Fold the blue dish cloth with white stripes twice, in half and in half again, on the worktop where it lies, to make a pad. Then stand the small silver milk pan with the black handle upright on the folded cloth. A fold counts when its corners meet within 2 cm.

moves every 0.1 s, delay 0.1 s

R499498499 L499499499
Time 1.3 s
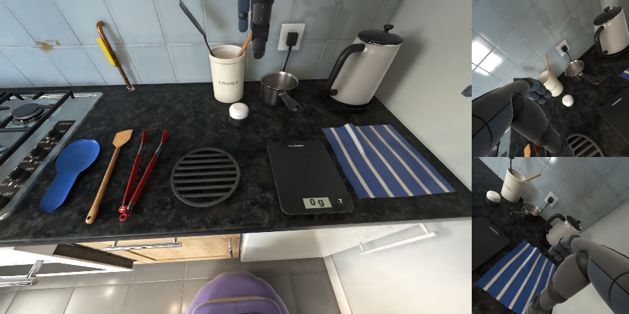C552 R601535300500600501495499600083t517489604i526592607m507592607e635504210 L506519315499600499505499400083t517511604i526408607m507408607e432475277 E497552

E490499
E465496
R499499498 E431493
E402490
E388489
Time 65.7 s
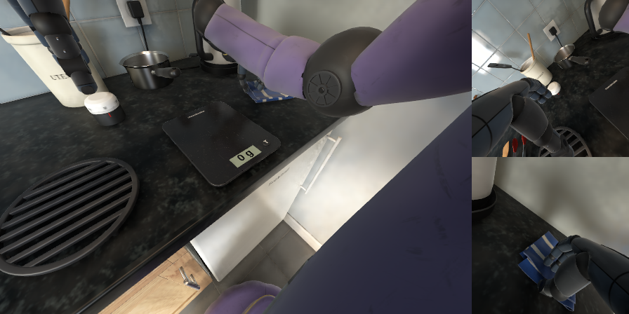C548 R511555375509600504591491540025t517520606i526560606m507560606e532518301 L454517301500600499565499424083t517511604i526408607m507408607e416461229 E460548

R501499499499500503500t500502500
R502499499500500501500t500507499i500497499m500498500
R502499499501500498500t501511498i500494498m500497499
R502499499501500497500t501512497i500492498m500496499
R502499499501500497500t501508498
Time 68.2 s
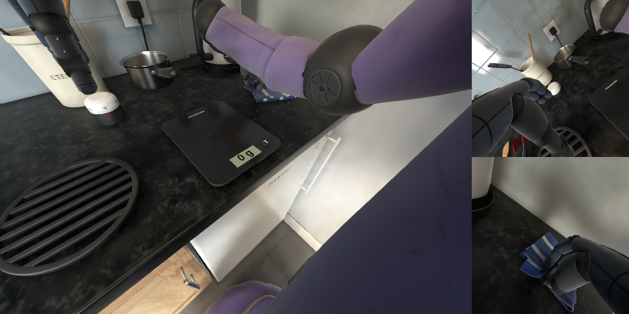C548 R513556375511599505591488539002t517534604i526551606m507551606e532518302 L454517301500600499565499424083t517511604i526408607m507408607e417461229 E460548

R502498499497500507500t499500501i500499500m500501501
R503497499495500513500t499498501
R503497499494500514500i500500501
R502497499495500512500
R501498499t500498500
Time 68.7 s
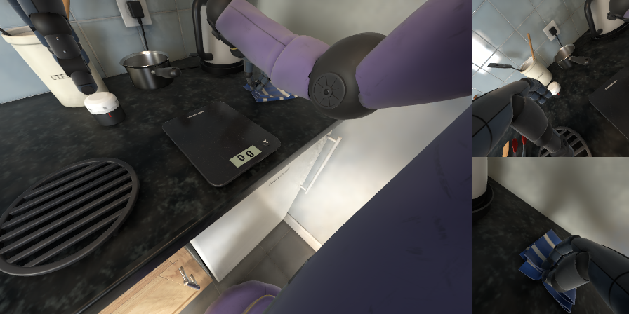C548 R513555375496600498592504540000t517535604i526549606m507549606e534519302 L454517301500600499565499424083t517511604i526408607m507408607e417461229 E460548

R501498499499500502500
Rt500498501
hold
Ri500501500
hold
R499497499501500499500
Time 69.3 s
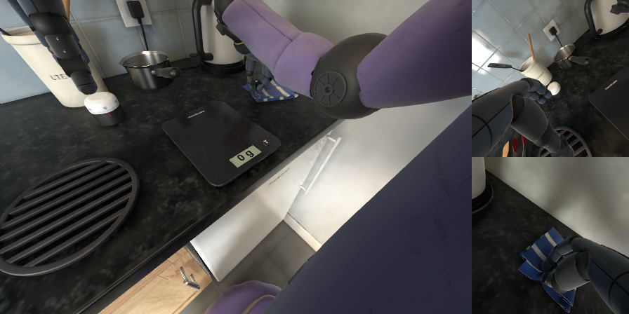C548 R513555376490599496591511540002t517532605i526550606m507550606e535519302 L454517301500600499565499424083t517511604i526408607m507408607e416461229 E460548

R496490502503499494500t500497500i500503500m500503500
R493482506506497488500t500495500i500504500m500504500
R490480510506496487500t500486500i500512500m500512500
R489483511505496489500
R493489507503498494500
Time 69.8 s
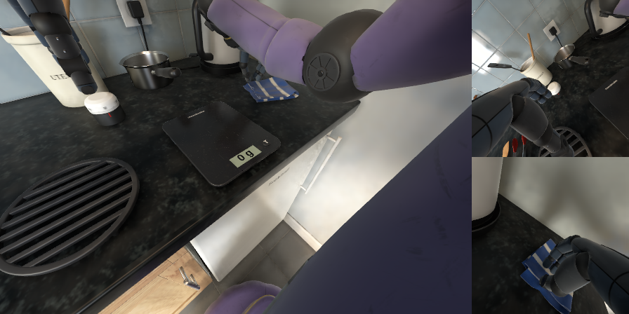C548 R510549379506600503590493543018t517524606i526558606m507558606e532515304 L454517301500600499565499424083t517511604i526408607m507408607e416461229 E460548

hold
R501498499501500500500t500498500
R501498498
hold
R500499499
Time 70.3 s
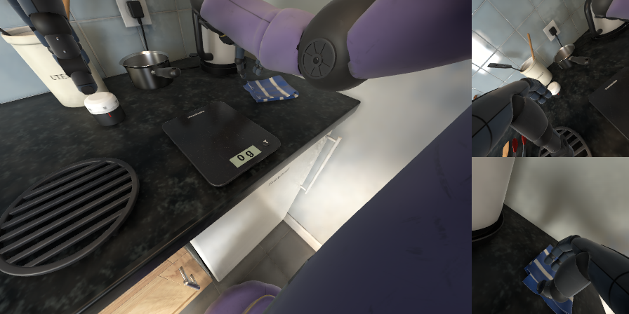C548 R509547381509599505589489544029t517518605i526563606m507563606e530512306 L454517301500600499565499424083t517511604i526408607m507408607e416461229 E460548

R502503501499504502500
R503507504498507503500
R504509505498507504500
R503509503499506503500
R502508501500505502500
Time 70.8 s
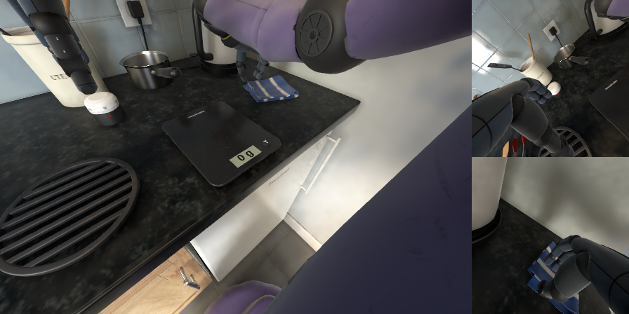C548 R510551383505600502593494536029t517518606i526563606m507563606e528507308 L454517301500600499565499424083t517511604i526408607m507408607e417461229 E460548

R501507499
R501505498
R501505498
R501503498
hold
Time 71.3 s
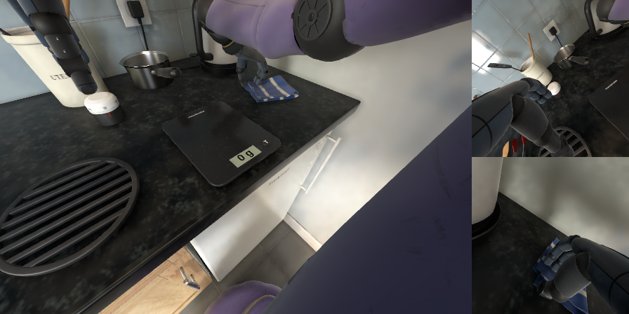C548 R510555383504600502594495533029t517518606i526563606m507563606e527504310 L454517301500600499565499424083t517511604i526408607m507408607e417461229 E460548

hold
hold
hold
R502498497i500501501
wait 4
R502499498
R502500498t500501500
R503500499500500499500t501505499i500497499m500498499
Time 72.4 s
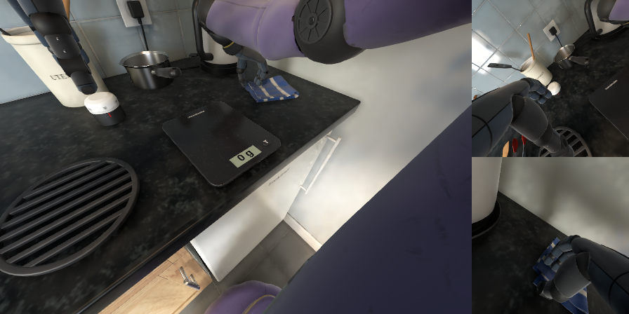C548 R511555383504600502594495533030t517517606i526563606m507563606e528505309 L454517301500600499565499424083t517511604i526408607m507408607e417461229 E460548

R504500499500500498500t500504500i500496500m500496500
R505500499501500497500t500505499i500497499m500498500
R505500499501500497500t501511498i500493499m500497500
Rt501517496i500490497m500495499
Ri500490497
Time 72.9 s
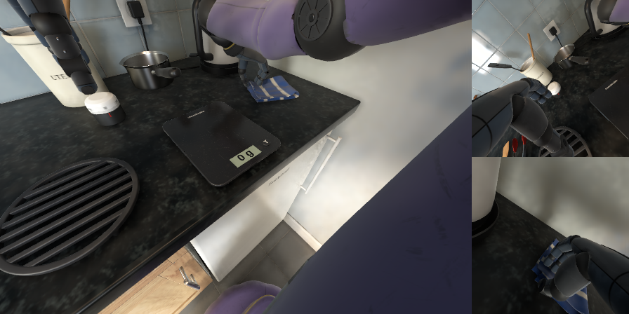C548 R512556384508600503594492533021t517522605i526559606m507559606e527504310 L454517301500600499565499424083t517511604i526408607m507408607e417461229 E460548

R502499498m500497500
Rt500501500i500496499
Rt500497501i500498500
Rt500496502i500500501m500502502
Rt500495502
Ri500501501
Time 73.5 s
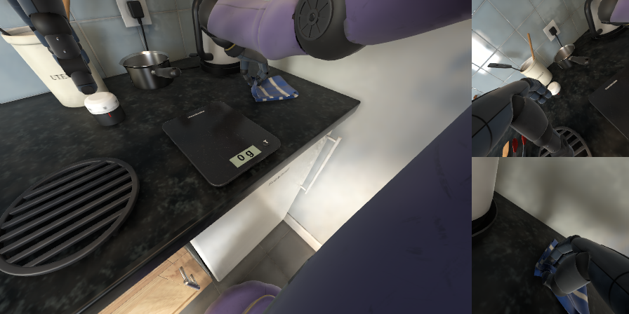C548 R512556384509600503594491533003t518533603i526552605m507552605e528504310 L454517301500600499565499424083t517511604i526408607m507408607e417461229 E460548

Rm500501501
Rt499498501
Rm500501501
R501498498t500498501
R501496497
R501494497t500497501i500502501m500502501
R501493498t500498500
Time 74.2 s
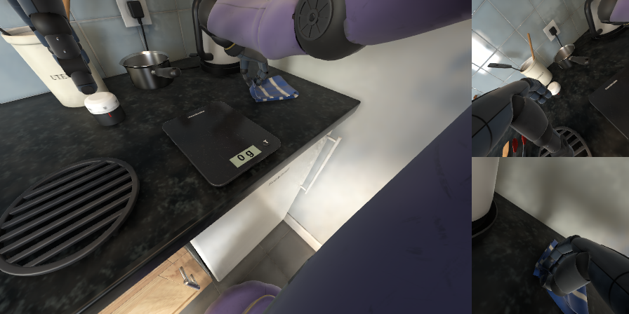C548 R512555384509600503594491533010t517528605i526553606m507553606e528505310 L454517301500600499565499424083t517511604i526408607m507408607e417461229 E460548

R501492498t500488500i500511500m500511500
R501491498t500488500i500512500m500512500
R499489496500496499500
R496485493501491499500i500504500m500504500
R495484490501488499500
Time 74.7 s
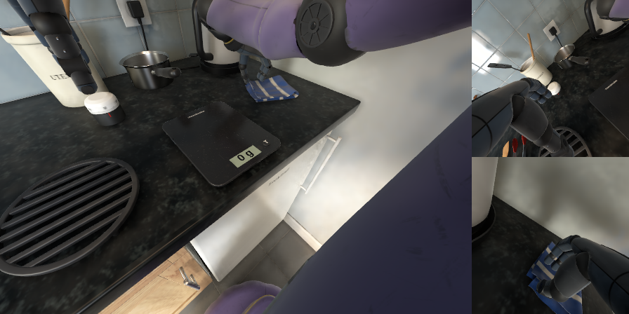C548 R512552384509600503593491535033t517516606i526565607m507565607e528507309 L454517301500600499565499424083t517511604i526408607m507408607e417461229 E460548

R495484490501488499500
R496489493500492500500
R499495496500496500500
R500498498
hold
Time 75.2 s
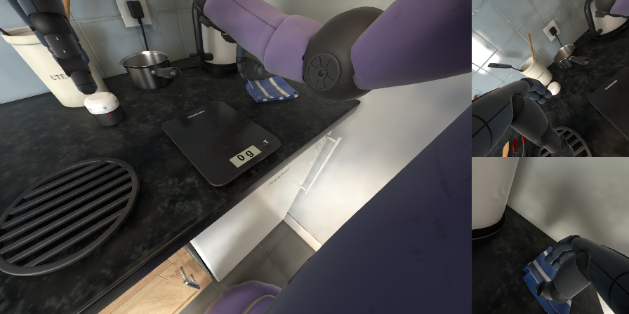C548 R510546381509599505586490550036t517515606i526566607m507566607e532515304 L454517301500600499565499424083t517511604i526408607m507408607e416461229 E460548

hold
hold
hold
R500498500
hold
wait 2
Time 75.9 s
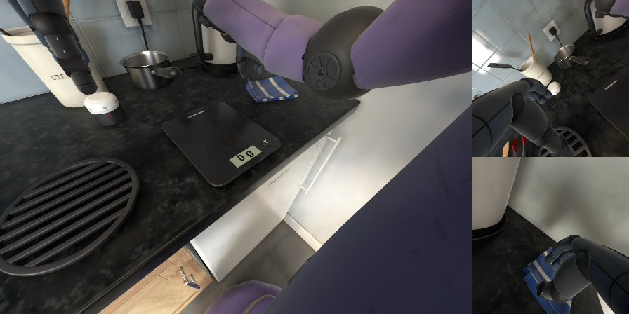C548 R510546381509599506586489550036t517515606i526566607m507566607e531514305 L454517301500600499565499424083t517511604i526408607m507408607e416461229 E460548

R516498495500498500500
R531498491500495499500e530524494
R541498489501494499500
R543498489501493499500
R543498490500493499500
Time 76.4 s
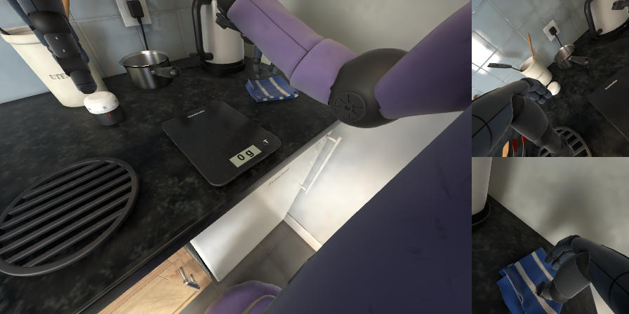C548 R523545378510599507582488556036t517515606i526566607m507566607e542523302 L454516301500600499565499424083t517511604i526408607m507408607e416461229 E460548

R541498490500494499500
R534499491501495499500
R525502492501496499500
R517506493
R511509494
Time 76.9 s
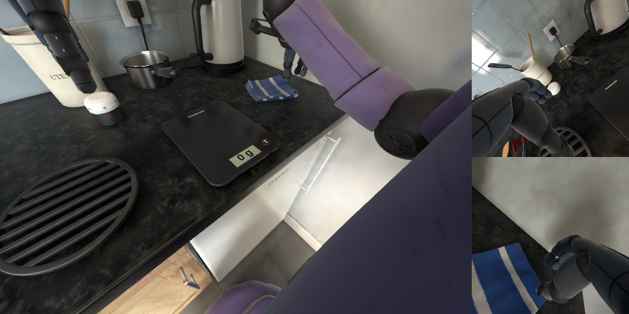C548 R540546374510599509576486564036t517515606i526566607m507566607e560532296 L454516301500600499565499424083t517511604i526408607m507408607e416461229 E460548

R507509496
R505507497
R504506498
R504505499
R504502499
